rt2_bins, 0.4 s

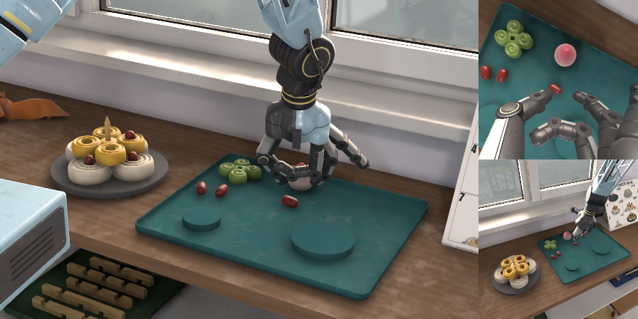R 724 -250 74, 28 7 -96, 27 -96 1, 38, tips 0 -23 176, 30 125 156, 0 39 178, -30 -25 119. Camera -548 -597 716, 85 31 -42, 35 -94 2

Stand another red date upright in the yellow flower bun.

0 127 126 128 134 109 170 192 128 128 128 128 128 128 128 128 128 128 128 128
